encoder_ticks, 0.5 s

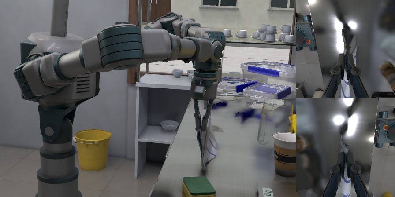R joints 120 32 -108 98 -69 83 -27, 498 -126 135, -2 0 -100, -100 3 2, 3. L joints 119 31 -106 97 -70 84 -30, 503 121 135, -2 0 -100, 100 -3 -2, 2. Torso joints 288. Base. Camera 565 -1333 501, -18 96 -24, 98 19 3
3417,2414,815,3169,1263,2993,1744,3,3398,2405,837,3151,1251,3008,1705,2,288,0,0,2048

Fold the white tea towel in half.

3479,2480,857,3351,1349,3032,1843,5,3472,2468,866,3344,1352,3036,1848,1,287,0,0,2048
